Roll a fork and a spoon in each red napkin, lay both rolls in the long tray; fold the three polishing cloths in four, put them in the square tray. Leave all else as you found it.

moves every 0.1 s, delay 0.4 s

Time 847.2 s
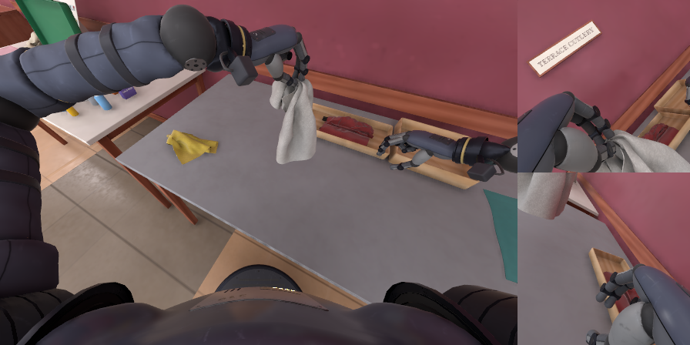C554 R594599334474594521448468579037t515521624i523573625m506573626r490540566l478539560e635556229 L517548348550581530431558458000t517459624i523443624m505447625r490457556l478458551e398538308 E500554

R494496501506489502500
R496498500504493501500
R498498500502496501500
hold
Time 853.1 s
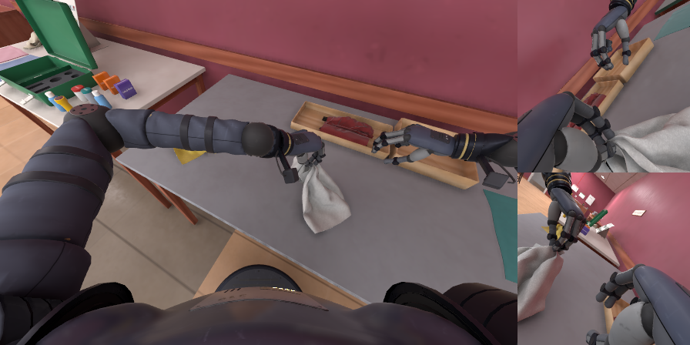C554 R588596335458587527428450548037t515521624i523573625m506573626r490540566l478539560e636555236 L536601333533593515415537462000t517459624i523443624m505448625r490457556l478458551e419558318 E500554

L488511521500495501500e497500499
L488511522499495502500e497501499
L489512522499495502500e500500500
L489511522499496501500e500500500
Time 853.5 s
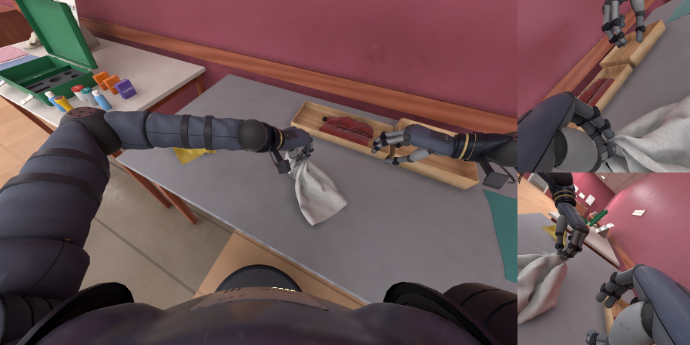C554 R588596335458587527428450548037t515521624i523573625m506573626r490540566l478539560e636555236 L531607343530594515417534456000t517459624i523443624m505448625r490457556l478458551e416559317 E500554

L489509523500496501500
L488507524500495501500
L488506523499495501500
L488506523500495501500
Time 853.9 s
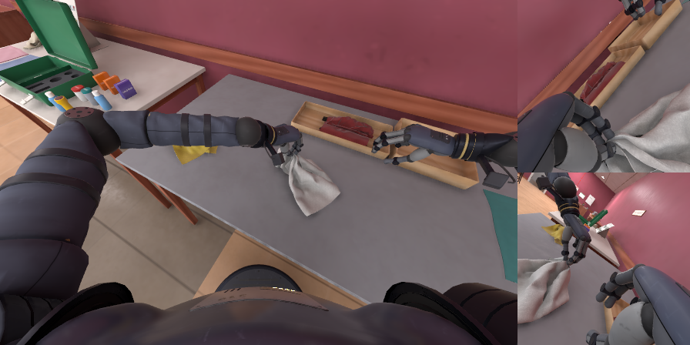C554 R588596335458587527428450548037t515521624i523573625m506573626r490540566l478539560e636555236 L526612353527595516420532450000t517459624i523443624m505448625r490457556l478458551e416559317 E500554

L488506523500495501500
L488506524500495501500
L488505524500495501500
L488505523499496501500
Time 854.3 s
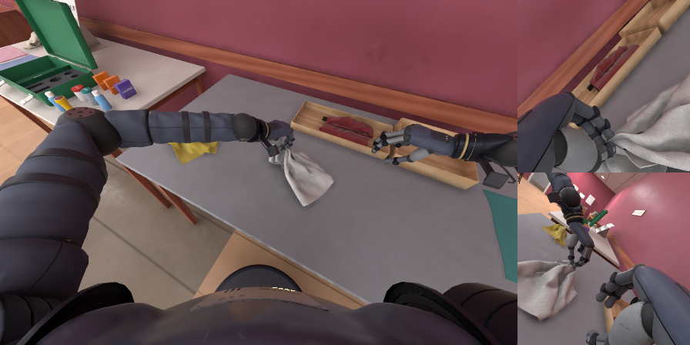C554 R588596335458587527428450548037t515521624i523573625m506573626r490540566l478539560e636555236 L520616363524595517423530444000t517459624i523443624m505448625r490457556l478458551e416559317 E500554

L488505523499496501500e504494501
Re500502500 L491504518500496500500e505496501
L494503511e504499502
L497501505500499500500e502501501
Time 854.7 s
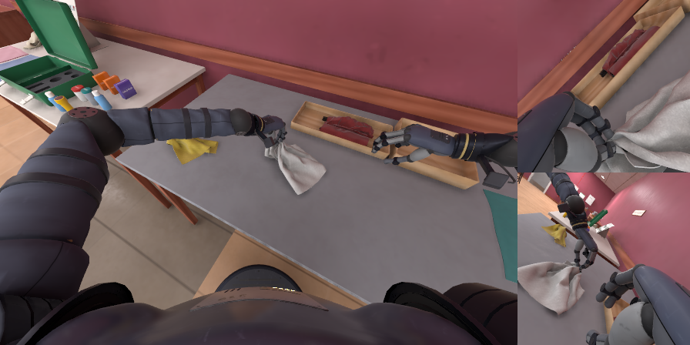C554 R588596335458587527428450548037t515521624i523573625m506573626r490540566l478539560e636555236 L515618374522596518427528438000t517459624i523443624m505448625r490457556l478458551e416559317 E500554

hold
hold
hold
L501493498500501500500
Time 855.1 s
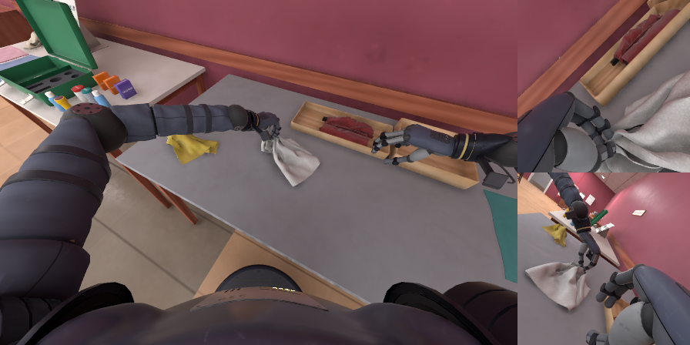C554 R588596335458587527428450548037t515521624i523573625m506573626r490540566l478539560e636556235 L511620382520596519430528434000t517459624i523444624m505448625r490457556l478458551e418557318 E500554

L503484495501502499500
L504476493502503499500
L505472492502503498500
L506471492501504498500
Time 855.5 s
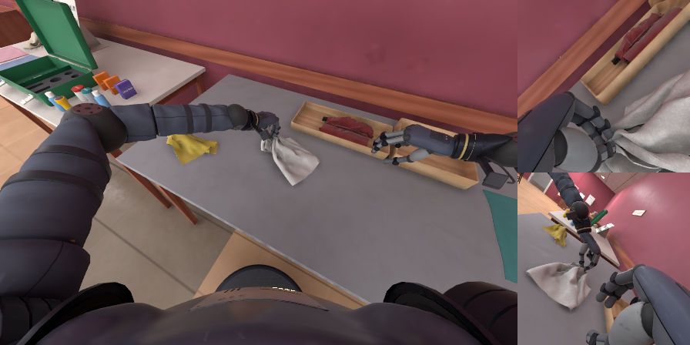C554 R588596335458587527428450548037t515521624i523573625m506573626r490540566l478539560e636556236 L511621382520596519430527434000t517459624i523444624m505448625r490457556l478458551e418557318 E500554

L505471492501504498500
L506471491502504498500e496482498
L507472490502504498500
L508472490501504498500
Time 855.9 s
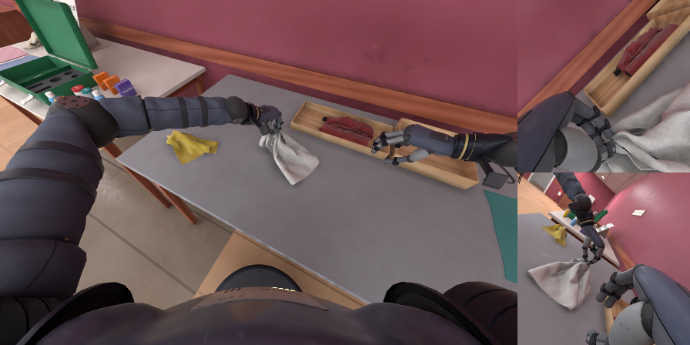C554 R588596335458587527428450548037t515521624i523573625m506573626r490540566l478539560e636556236 L513611380523595520428530437000t517459624i523444624m505448625r490457556l478458551e416553318 E500554

L510473490501504497500
L512474489502504496500
L513474488502504496500
L512475488502504497500
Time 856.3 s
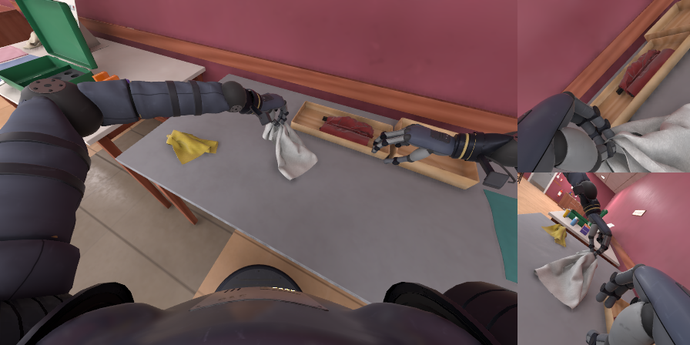C554 R588595335458587527428450548037t515521624i523573625m506573626r490540566l478539560e636556236 L516598376527594521425534443000t517459624i523443624m505448625r490457556l478458551e414545317 E500554

L513475488502504497500e502488499
L513475489502504497500e503487499
L513476488502504497500e503490499
L515480486502504497500e504493500
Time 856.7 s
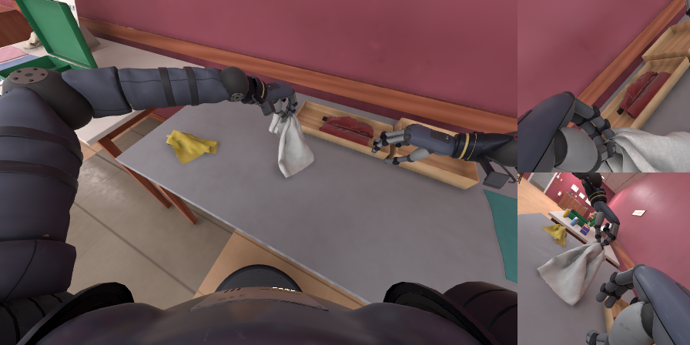C554 R588595335458587527428450548037t515521624i523573625m506573626r490540566l478539560e636556235 L521586371533592521424539448000t517459624i523443624m505448625r490457556l478458551e414541316 E500554

L517486483501504498500
L519495480500504500500
L520504479499504501500
L520509479499504501500
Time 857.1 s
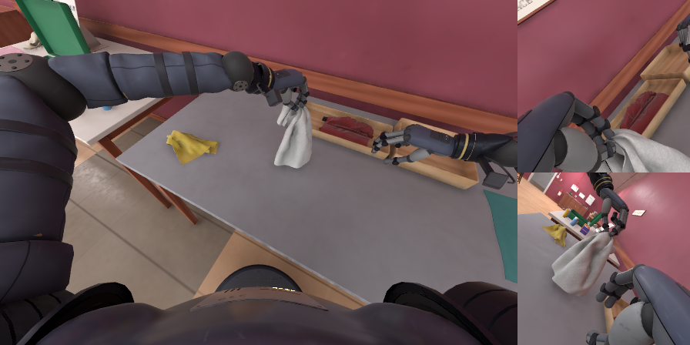C554 R588596335458587527428450548037t515521624i523573625m506573626r490540566l478539560e636556236 L527575366538590522423544454000t517459624i523443624m505448625r490457556l478458551e415536316 E500554

L518511479499503502500
L515515479499503503500
L512520481498503503500
L511522482498503503500e511506503
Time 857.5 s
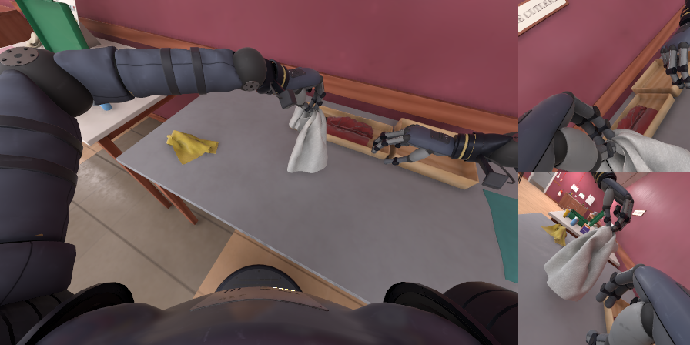C554 R588596335458587527428450548037t515521624i523573625m506573626r490540566l478539560e636556236 L535573357540589520420545459000t517459624i523443624m505448625r490457556l478458551e419535317 E500554

L511522482499503504500
L511522482499503504500
L510522481498502503500
L510521481498502503500
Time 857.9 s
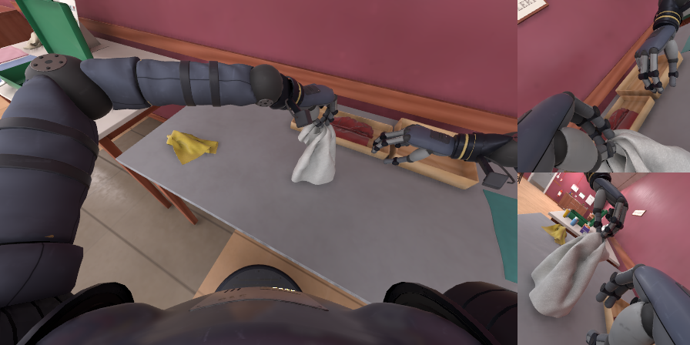C554 R588596335458587527428450548037t515521624i523573625m506573626r490540566l478539560e636556236 L542580348537591516417541463000t517459624i523443624m505448625r490457556l478458551e425539319 E500554

L510521481499503504500
L510521481499503505500
L511521480498502505500
L511520480498502504500e517505501
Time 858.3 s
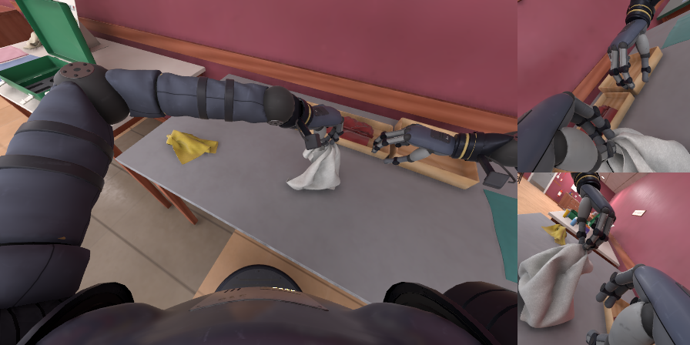C554 R588595335458587527428450548037t515521624i523573625m506573626r490540566l478539560e636556236 L547589340533594513413535465000t517459624i523443624m505448624r490457556l478458551e430542320 E500554

L510521480499502504500
L510521480499502504500
L511520480498502504500
L511519480499503504500
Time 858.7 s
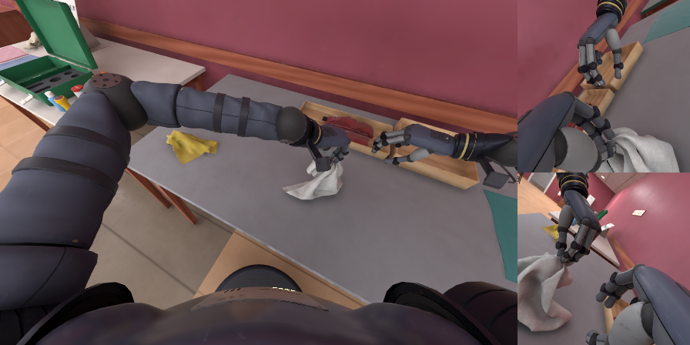C554 R588596335458587527428450548037t515521624i523573625m506573626r490540566l478539560e636556235 L551599331527596509410528468000t517459624i523443624m505448624r490457556l478458551e437546321 E500554

Re499500500 L511519479499503504500e517515499
L511519478499503504500e515525498
Re500497501 L512518478499503504500e515534496
L512518479499502504500e514536494
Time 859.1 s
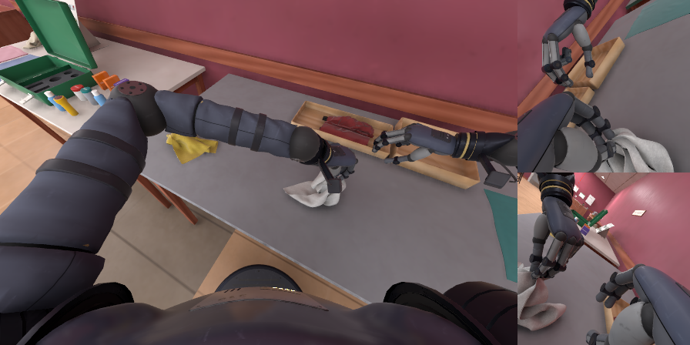C554 R588595335458587527428450548037t515521624i523573625m506573626r490540566l478539560e636556235 L556608322521598506407522470000t517459624i523443624m505448624r490457556l478458551e445549321 E500554

L511517479499502504500e514534492
L508514483499502503500e513528492
L505508490499502502500e507516495
L502504495
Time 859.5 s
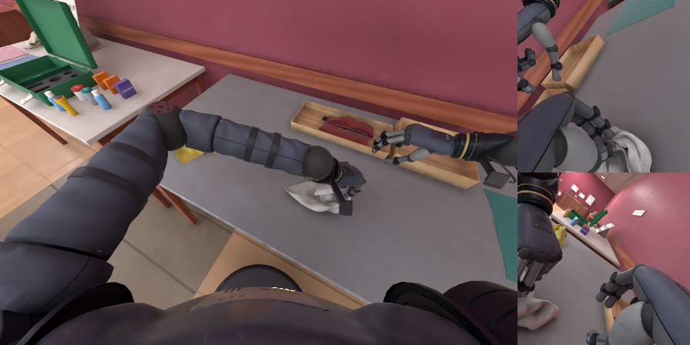C554 R588595335458587527428450548037t515521624i523573625m506573626r490540566l478539560e636556235 L561617312515599504405515474000t517459624i523443624m505448624r490457556l478458551e452560320 E500554

L501501498500500500500
hold
hold
hold
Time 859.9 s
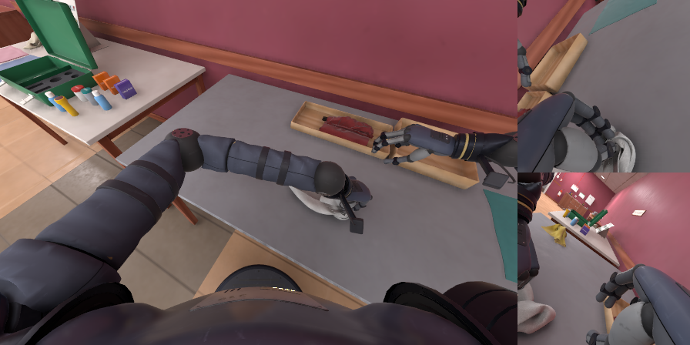C554 R588596335458587527428450548037t515521624i523573625m506573626r490540566l478539560e636556236 L564623305510599502403510477000t517459624i523443624m505448624r490457556l478458551e457572317 E500554

Lt500486494i500505498m501506497e499504499
L499501500t499497498i500498500m501497500r500501502l500500501e499508498
L499501500500500501500t498513500i501487501m501484501r500502506l500501503e500509497
L500501500t497522501i500482501m500479501l501502507e501509497
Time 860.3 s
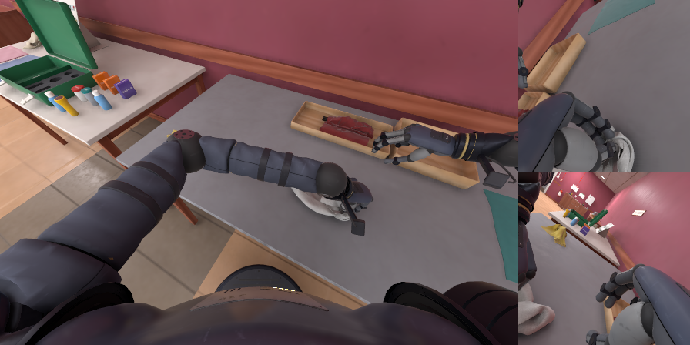C554 R588595335458587527428450548037t515521624i523573625m506573626r490540566l478539560e636556236 L565623305510599502403510477000t517459624i523443624m505448624r490457556l478458551e458572317 E500554

L501501500500500501500t498522501m500480501e501509497
Lm500490500r500500502e501508497
Lt500505500r500500502l500500502
Lr500500502
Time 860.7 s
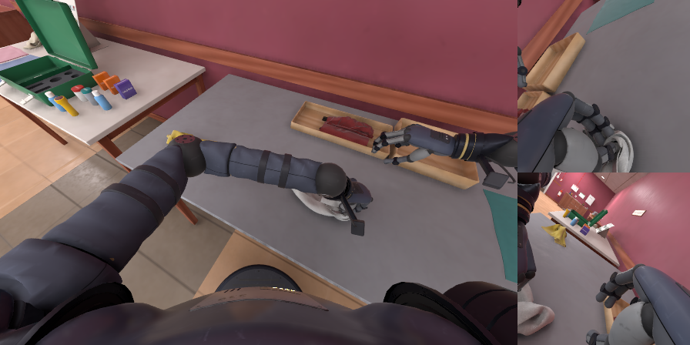C554 R588596335458587527428450548037t515521624i523573625m506573626r490540566l478539560e636556235 L564624304509600502403509477012t516464623i523436625m506439625r490459560l478459553e457575316 E500554

Lr500500502
Lr500500502
L499499500r500500502
L499493500
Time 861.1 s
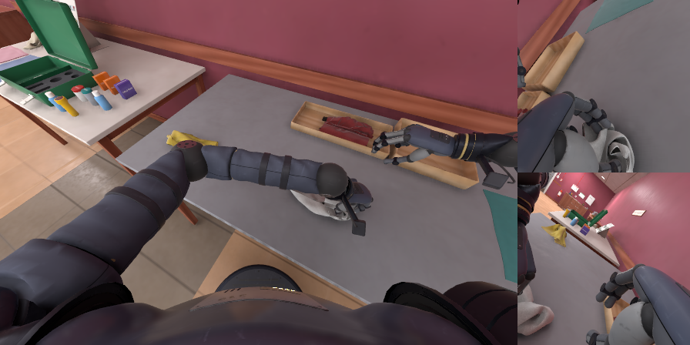C554 R588596335458587527428450548037t515521624i523573625m506573626r490540566l478539560e636556236 L565624305508600502403509477042t515482624i523425625m506425625r490459564l478461559e458578315 E500554

L499485500
L498478501
L497475501
L493475503500499501500
L488477506499498502500
L483480508499497502500
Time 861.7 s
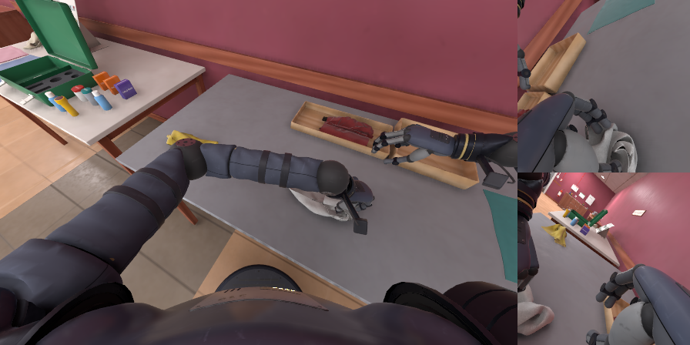C554 R588596335458587527428450548037t515521624i523573625m506573626r490540566l478539560e636556235 L564621305509600502403509477042t515482624i523425625m506424625r490460566l478460559e458577315 E500554

L480483510499497502500e483480507
L479485510499497502500e483474507
L479485510499496502500e484478505
L480485510499496502500e484485503
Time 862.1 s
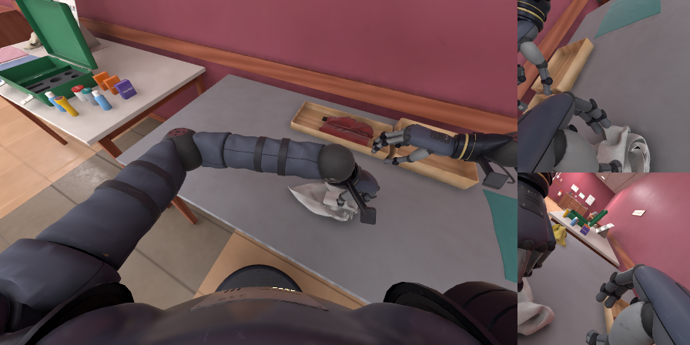C554 R588596335458587527428450548037t515521624i523573625m506573626r490540566l478539560e636556236 L561610306507600502403507475042t515482624i523425625m506424625r490460566l478460559e456571318 E500554

L480484510499497502500e485488502
L479485511500497503500e483487502
L480485510500497503500
L485488507499497502500
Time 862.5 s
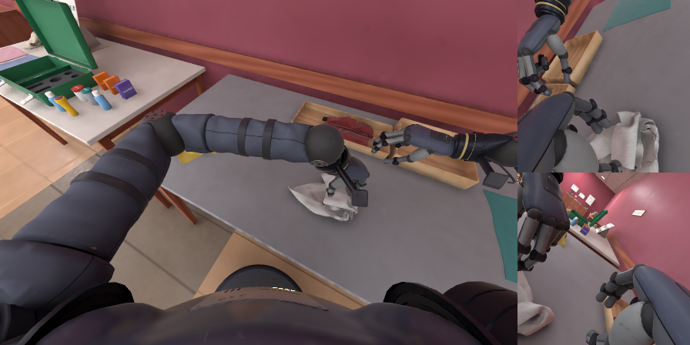C554 R588596335458587527428450548037t515521624i523573625m506573626r490540566l478539560e636556236 L552603311504600501405504470042t515482624i523425625m506424625r490460566l478460559e448562320 E500554

L491492505
L495497503
hold
hold
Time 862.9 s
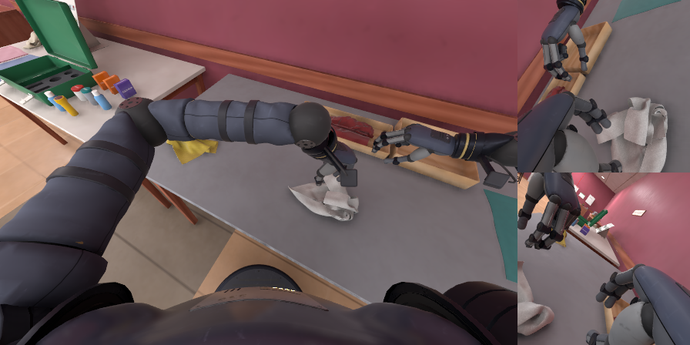C554 R588595335458587527428450548037t515521624i523573625m506573626r490540566l478539560e636556235 L543596315501600500406501465042t515482624i523425625m506424625r490460566l478460559e440556321 E500554

hold
hold
R492499502499501499500t500496500i500503500m500503499 L489501504500497500500t500501500i500499500m500499500
R482499504498503498500 L478501509500494500500
